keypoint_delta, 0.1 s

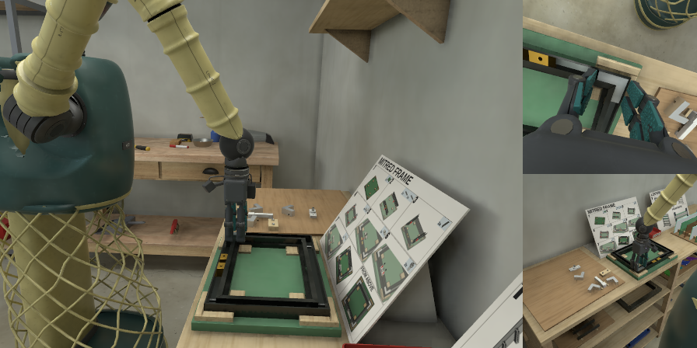R -57 370 833, 0 100 0, 4 0 100, 54. Camera 1294, 1 25 97, 100 -3 0

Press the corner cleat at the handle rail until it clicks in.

R501492505501500533497502453
